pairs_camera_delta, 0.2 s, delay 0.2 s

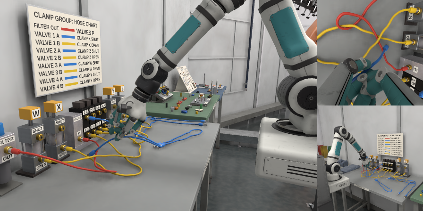R -141 103 822, -51 84 17, -30 -36 88, 15, tips 0 -11 147, -20 6 93, 16 22 146, -6 7 147, 12 3 124. Base. Camera 393, 1 -98 -22

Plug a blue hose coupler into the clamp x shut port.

position x=+5 y=-11 z=-24 rotation rx=-0.1 ry=-9.4 rz=-2.2 grip=-15 thumb thumb_x=+0 thumb_y=+4 thumb_z=-2 index index_x=+0 index_y=+0 index_z=+0 middle middle_x=-1 middle_y=+0 middle_z=+0 ring ring_x=+1 ring_y=-2 ring_z=-1 little little_x=+0 little_y=+0 little_z=+0 | base forward=+0 left=+0 turn_left=+0.0
